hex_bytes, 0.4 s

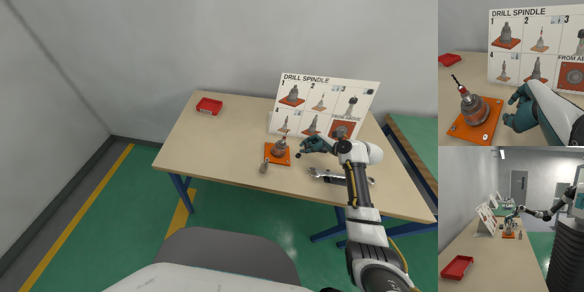R 375 557 441, -58 79 19, 31 0 95, 11, tips 15 28 124, 16 65 125, 6 43 74, -10 40 66, -21 39 59. Base. Camera 628, 0 78 63, 100 1 0

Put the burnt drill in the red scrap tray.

B8975E6E6800800800F658067F18177FC8368138027F580380B8068047F8801803800800800
